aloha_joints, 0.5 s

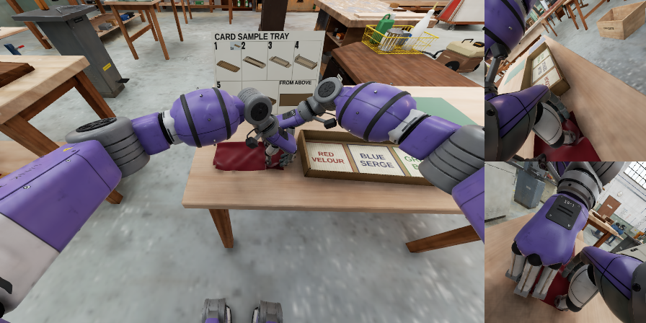R joints 100 34 -80 66 115 -64 -64, 576 -96 858, -5 9 -99, 8 99 8, 38, tips 15 20 124, 21 74 126, 4 73 125, -12 74 121. L joints 98 15 -80 83 80 -62 -27, 502 -95 857, 7 9 -99, 0 100 9, 27, tips 16 -25 125, 21 -66 125, 4 -66 125, -13 -71 122. Torso joints 400. Base. Camera 171 4 1273, 62 3 -78, 4 -100 0
[1.713, 0.260, -1.390, 1.456, 1.399, -1.077, -0.479, 0.28, 0.016, -0.025, 0.125, 0.021, -0.066, 0.125, 0.004, -0.066, 0.125, -0.013, -0.071, 0.122, 1.752, 0.593, -1.394, 1.152, 2.011, -1.119, -1.121, 0.39, 0.015, 0.020, 0.124, 0.021, 0.074, 0.126, 0.004, 0.073, 0.125, -0.012, 0.074, 0.121, 0.400, 0.000, 0.000, 0.000]

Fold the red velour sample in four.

[1.687, 0.297, -1.385, 1.468, 1.436, -1.016, -0.526, 0.48, 0.015, -0.020, 0.124, 0.020, -0.084, 0.124, 0.004, -0.078, 0.125, -0.012, -0.073, 0.122, 1.741, 0.586, -1.392, 1.139, 2.011, -1.114, -1.134, 0.40, 0.015, 0.020, 0.125, 0.021, 0.074, 0.126, 0.004, 0.073, 0.125, -0.012, 0.074, 0.121, 0.400, 0.000, 0.000, 0.000]
